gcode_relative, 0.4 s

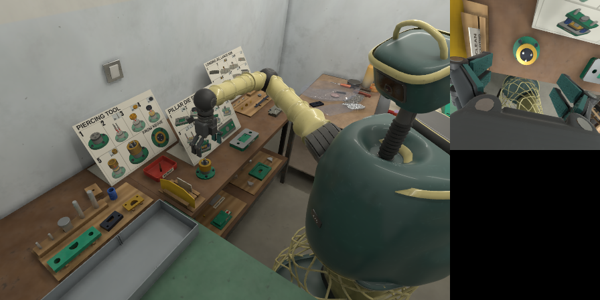R 486 -438 160, 0 1 -100, -80 -60 -1, 112. Base. Camera 605 436 866, -17 -76 -63, -98 22 0

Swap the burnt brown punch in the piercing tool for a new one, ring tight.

G91 G1 X-11.3 Y12.3 Z25.9
